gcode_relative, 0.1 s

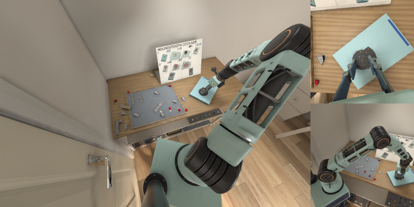R 597 -137 55, 15 15 -98, 70 -71 0, 41. Base. Camera -16 150 730, 50 11 -86, 22 -98 0

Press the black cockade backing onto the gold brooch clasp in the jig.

G91 G1 X0.0 Y0.0 Z2.0 A0.0 B0.0 C0.0 S31.6
